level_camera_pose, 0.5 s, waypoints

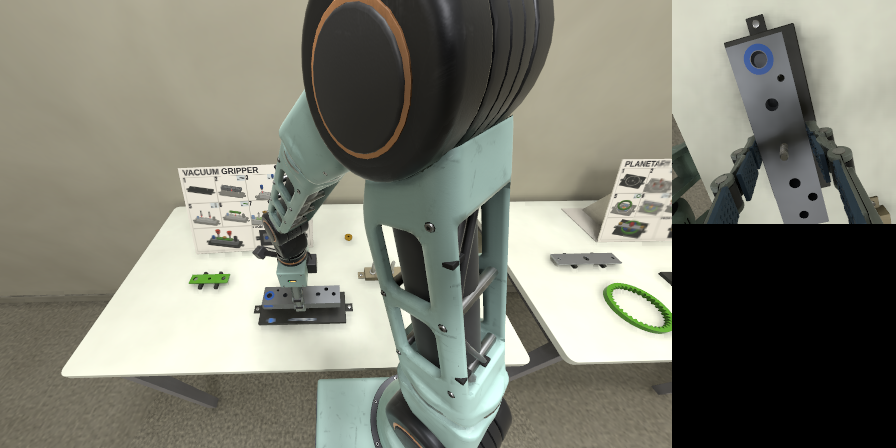R -94 589 309, 0 100 0, -3 0 100, 51. Base. Camera 675, 0 71 70, 100 0 0
R476647327500600500497500600051 B500500500

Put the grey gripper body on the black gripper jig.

R476650327500600500497500600039
